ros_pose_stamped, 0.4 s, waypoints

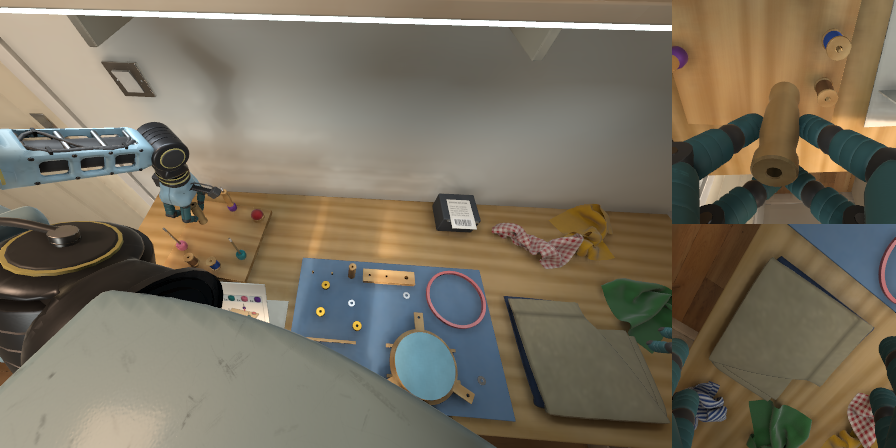R 378 -440 333, 0 0 -100, 50 87 0, 112, tips 19 -66 131, 19 66 131, -19 66 131, -19 -66 131. L 266 547 225, -10 24 -97, -93 -37 0, 17, tips 18 15 131, 19 -19 131, -19 -6 130, -19 6 130. Base. Head 29 57. Camera 113 34 759, 47 26 -84, 48 -88 0
right_pose: {position: {x: 0.3775, y: -0.4396, z: 0.3328}, orientation: {x: 0.257, y: 0.966, z: 0.002, w: 0.001}}
right_gripper: {position: 0.1117}
right_thumb: {thumb_x: 0.0186, thumb_y: -0.0659, thumb_z: 0.1311}
right_index: {index_x: 0.0186, index_y: 0.0657, index_z: 0.1312}
right_middle: {middle_x: -0.0186, middle_y: 0.0657, middle_z: 0.1312}
right_ring: {ring_x: -0.0186, ring_y: -0.0657, ring_z: 0.1312}
left_pose: {position: {x: 0.2661, y: 0.5470, z: 0.2250}, orientation: {x: -0.820, y: 0.558, z: 0.106, w: 0.071}}
left_gripper: {position: 0.0173}
left_thumb: {thumb_x: 0.0184, thumb_y: 0.0148, thumb_z: 0.1307}
left_index: {index_x: 0.0186, index_y: -0.0187, index_z: 0.1308}
left_middle: {middle_x: -0.0186, middle_y: -0.0064, middle_z: 0.1302}
left_ring: {ring_x: -0.0186, ring_y: 0.0064, ring_z: 0.1302}
base: {forward: 0.0000, left: 0.0000, turn_left: 0.000}
head: {pan: 0.500, tilt: 1.000}

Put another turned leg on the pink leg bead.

right_pose: {position: {x: 0.3775, y: -0.4392, z: 0.3329}, orientation: {x: 0.257, y: 0.966, z: 0.003, w: 0.002}}
left_pose: {position: {x: 0.2080, y: 0.6648, z: 0.2115}, orientation: {x: -0.812, y: 0.569, z: 0.107, w: 0.074}}
left_gripper: {position: 0.0028}
left_thumb: {thumb_x: 0.0184, thumb_y: 0.0121, thumb_z: 0.1294}
left_index: {index_x: 0.0186, index_y: -0.0137, index_z: 0.1288}
left_middle: {middle_x: -0.0186, middle_y: -0.0025, middle_z: 0.1283}
left_ring: {ring_x: -0.0186, ring_y: 0.0024, ring_z: 0.1283}
base: {forward: -0.0001, left: 0.0000, turn_left: 0.000}
head: {pan: 0.499, tilt: 0.998}
